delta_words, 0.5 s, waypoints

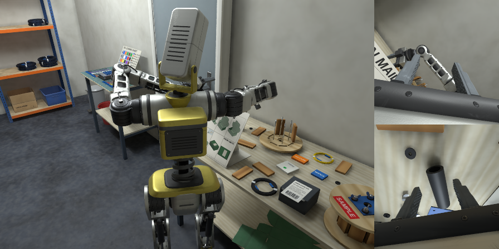R 330 752 1512, -12 99 7, -46 1 -89, 61. L 111 451 1364, 79 0 61, 37 -80 -48, 62. Base. Camera 1620, -1 46 89, 100 2 0

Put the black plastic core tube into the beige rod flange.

R right 2 down 49 near 3 tipnear 1 L right 0 B500500500
